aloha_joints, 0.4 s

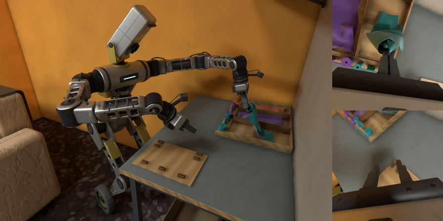R joints 88 35 -82 86 110 -53 -30, 547 -24 898, 21 71 -67, 96 -28 0, 42. L joints 101 39 -91 63 83 -86 46, 619 312 910, 30 9 -95, 37 -93 3, 2. Torso joints 258. Base. Camera 992 -586 1321, -65 63 -44, 70 72 -1
[1.768, 0.675, -1.587, 1.098, 1.448, -1.497, 0.805, 0.02, 1.533, 0.617, -1.428, 1.494, 1.913, -0.930, -0.517, 0.38, 0.258, 0.000, 0.000, 0.000]

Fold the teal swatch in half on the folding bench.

[1.851, 0.709, -1.593, 1.184, 1.341, -1.451, 0.675, 0.00, 1.532, 0.618, -1.429, 1.494, 1.912, -0.928, -0.517, 0.38, 0.259, 0.000, 0.000, 0.000]
